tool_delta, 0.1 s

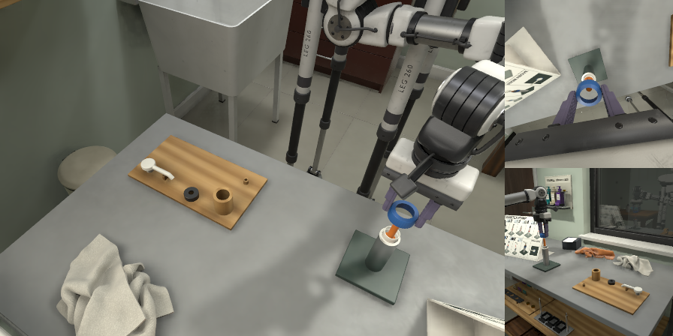R 256 472 327, 0 100 0, -81 -1 59, 44. Base. Camera 678, 1 75 66, 100 -1 0

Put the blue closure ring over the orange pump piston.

R500501531500500500496 B500500500
